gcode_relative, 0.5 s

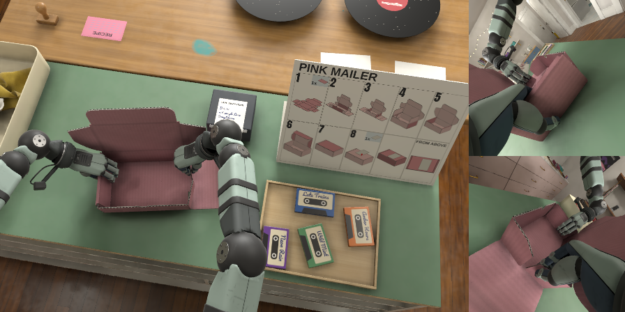R 621 -150 46, 0 0 -100, -7 100 0, 0, tips 13 32 105, 19 41 105, 3 44 105, -11 45 102. L 606 71 20, -3 -20 -98, 9 97 -21, 16, tips 13 -26 104, 18 -55 105, 4 -54 105, -11 -52 102. Base. Camera 224 -263 1100, 38 0 -92, 1 -100 1

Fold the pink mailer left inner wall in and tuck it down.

T1 G91 G1 X-7.2 Y-0.5 Z-8.6 A0.5 B-8.7 C-0.4 S0.0
T2 G91 G1 X0.0 Y0.0 Z0.0 A0.0 B0.0 C0.0 S14.1
